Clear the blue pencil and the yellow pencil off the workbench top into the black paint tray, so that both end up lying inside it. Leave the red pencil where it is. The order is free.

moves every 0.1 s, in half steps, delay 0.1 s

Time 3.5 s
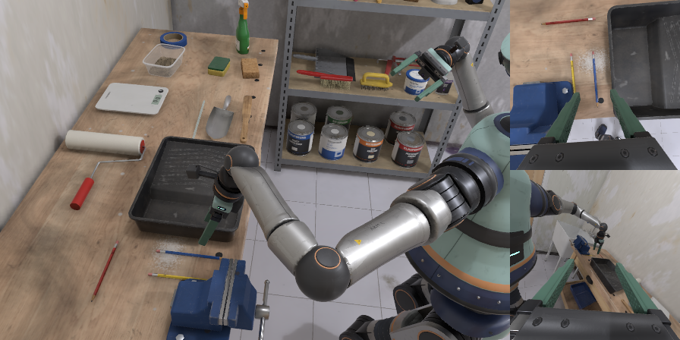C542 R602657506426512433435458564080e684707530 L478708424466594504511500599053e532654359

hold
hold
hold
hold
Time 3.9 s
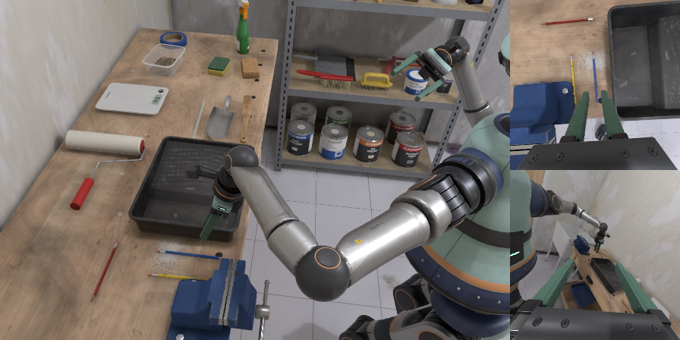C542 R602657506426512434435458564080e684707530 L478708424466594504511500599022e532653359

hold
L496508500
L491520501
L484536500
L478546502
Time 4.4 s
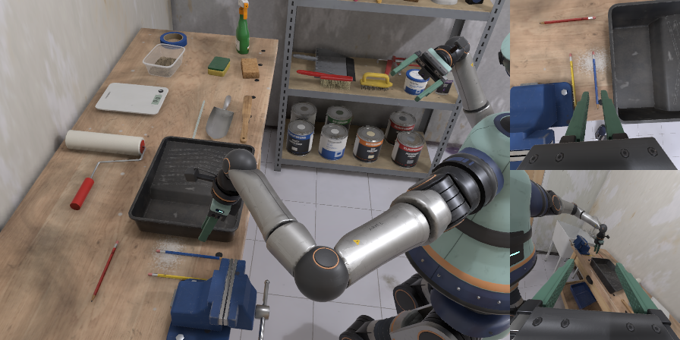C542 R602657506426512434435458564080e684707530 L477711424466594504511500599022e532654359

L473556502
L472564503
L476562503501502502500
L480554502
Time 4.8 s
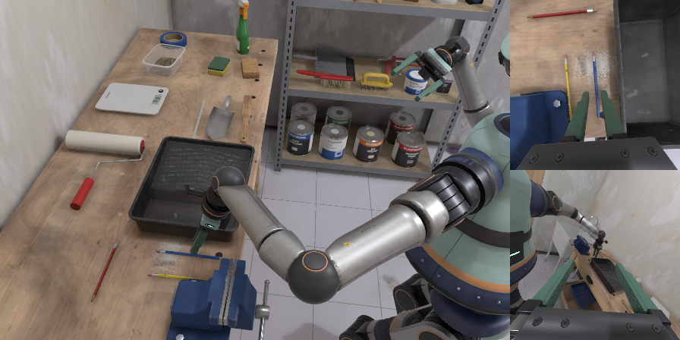C542 R602657506426512434435458564080e684707530 L471724425466594504511500599022e530661362

L487542501
L493528500
L496516500
hold
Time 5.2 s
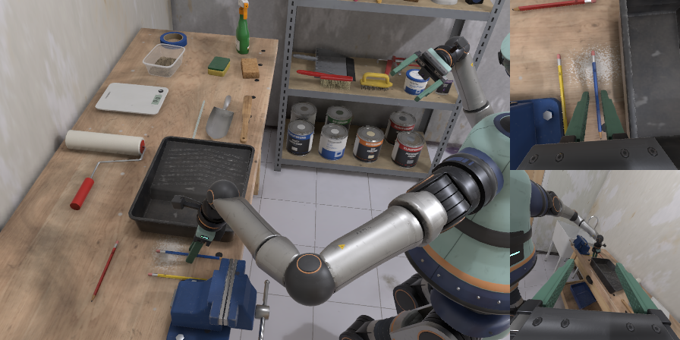C542 R602657506426512434435458564080e684707530 L469732425466594504512500599022e529665364

hold
L500502500500500500478
hold
hold
L499500503500500500500
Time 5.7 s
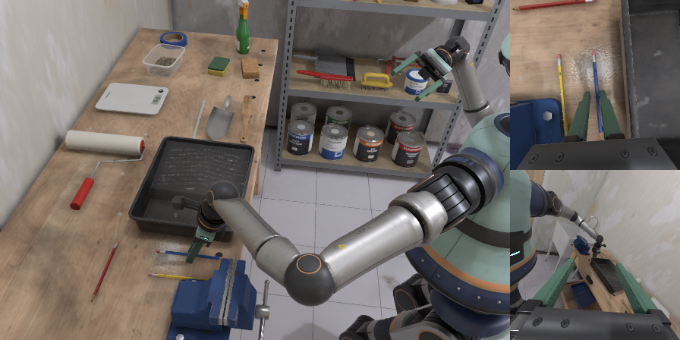C542 R602657506426512434435458564080e684707530 L469732425465594504512500599013e529665364

hold
hold
hold
L500488500
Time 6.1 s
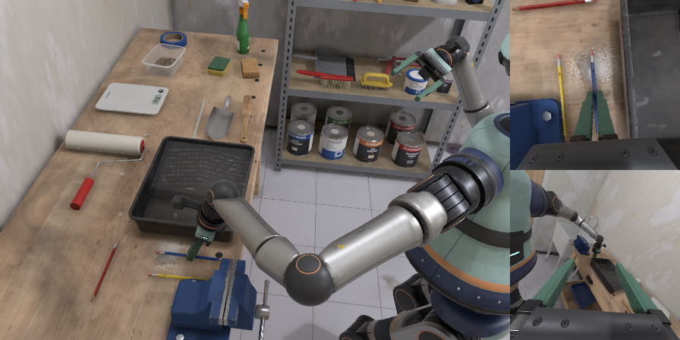C542 R602657506426512433435458564080e684707530 L469732425465594504512500599006e529666364

L500470500
L500444500
L500422500
L501410506
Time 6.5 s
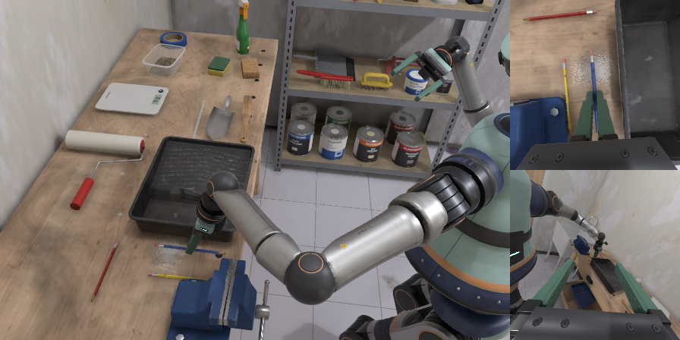C542 R602657506426512433435458564080e684707530 L468724425465594504512500599006e529664363

L500404519
L495420545499502498500e475538552
L491450575
L489478595
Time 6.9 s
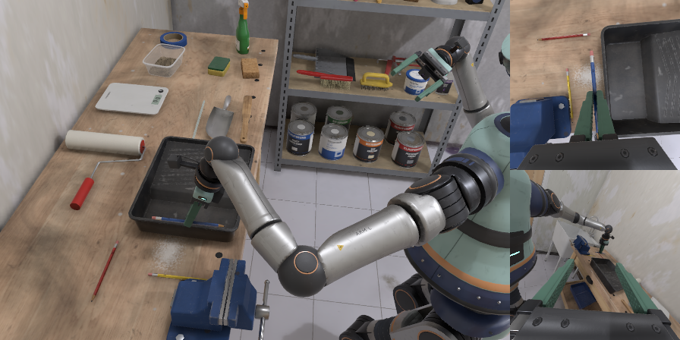C542 R602657506426512434435458564080e684707530 L468705432466594505513500599006e526666369

L488498605500500500500
L489512598
L490524581501502502500
L493530555501502502500
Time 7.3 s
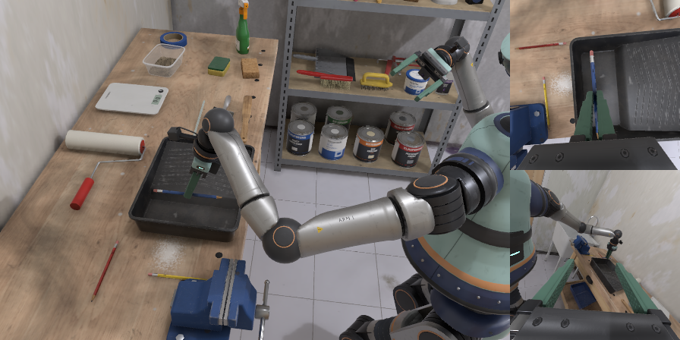C542 R602657506426512434435458564080e684707530 L465705454466594504513500599006e520674392

L497530525
L498520508
L501510502
hold
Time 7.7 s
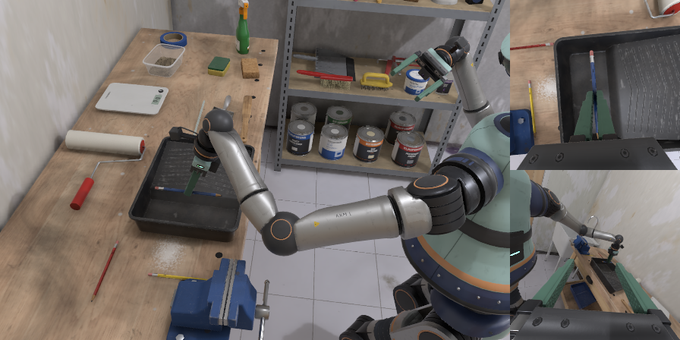C542 R602657506426512434435458564080e684707530 L465710459466594505514500599006e520677398

L500500500
hold
L498510501
L498526501
L499544503
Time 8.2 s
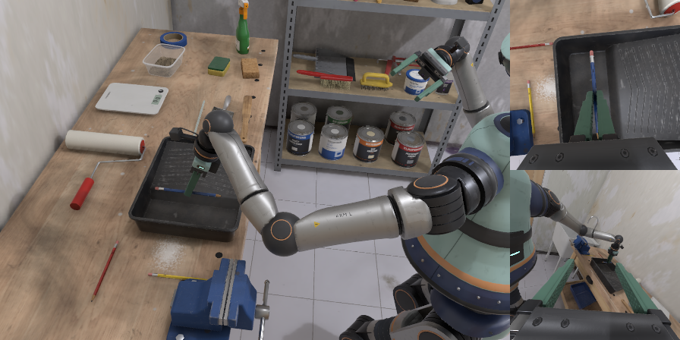C542 R602657506426512433435458564080e684707530 L465711459466594505514500599006e520677398

L499558503
L499566503
L498562501
L500550500
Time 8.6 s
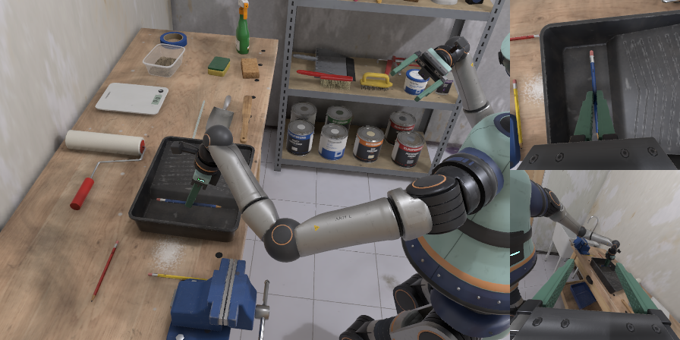C542 R602657506426512433435458564080e684707530 L464723460466594505514500599006e522681397

L500534500
L500520500
hold
hold
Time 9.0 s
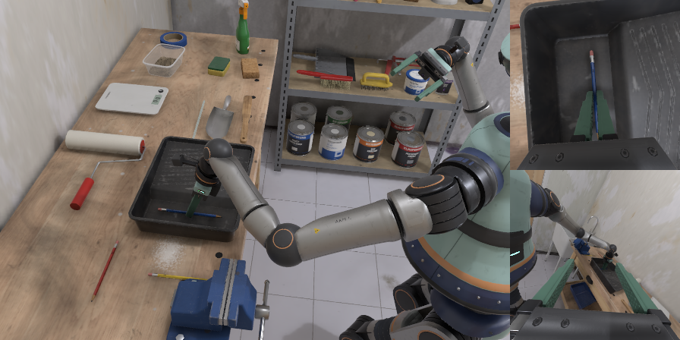C542 R602657506426512434435458564080e684707530 L464731460466594505514500599006e523684397

L502502499500500500516
hold
hold
L499502498
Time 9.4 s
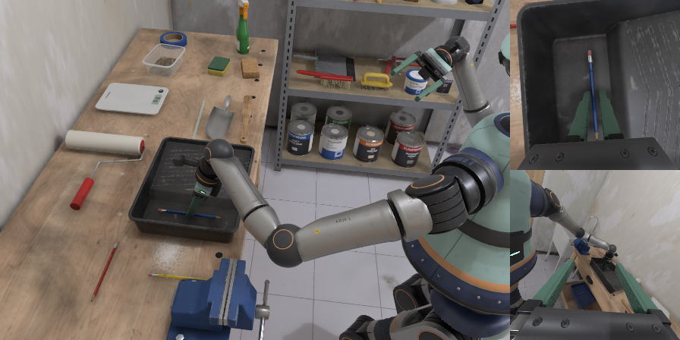C542 R602657506426512433435458564080e684707530 L465731460465594505514500599020e523684397

L499498498
L499482498
L498462501
L499442503
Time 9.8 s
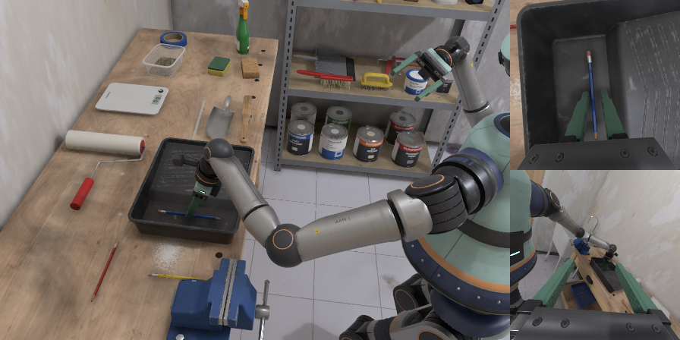C542 R602657506426512433435458564080e684707530 L464730460466594505514500599022e522683397

L502426499
L502412492
L500412477500498500500
L500430449
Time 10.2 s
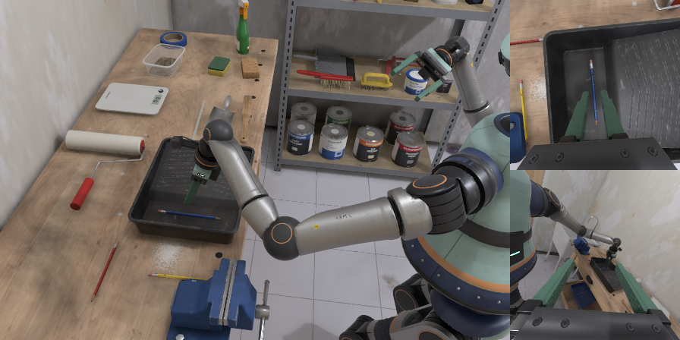C542 R602657506426512433435458564080e684707530 L465714459465594505514500599022e521678397

L499454424500498500500
L499480409
L499494405500498500500
L500500402
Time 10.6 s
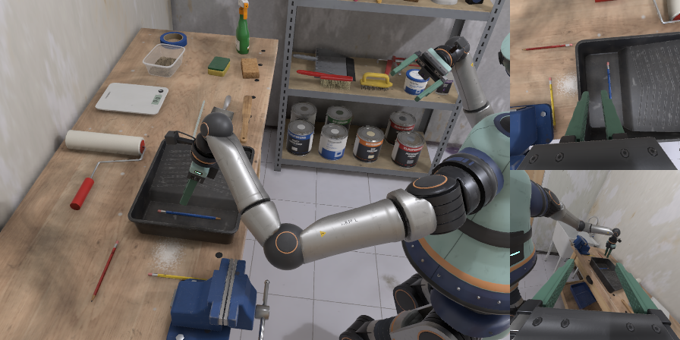C542 R602657506426512433435458564080e684707530 L464703444465594505512500599022e521672385

L500502402500498500500
L500504402
L500508411
L499518428500498500500
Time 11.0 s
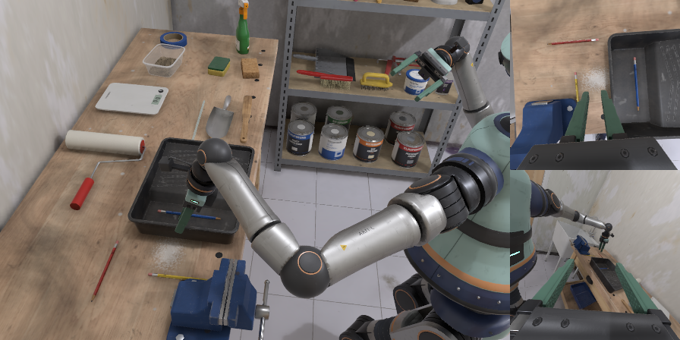C542 R602657506426512433435458564080e684707530 L464704422465594504511500599022e528661364

L499530444
L499532471
L498526489
L500514496
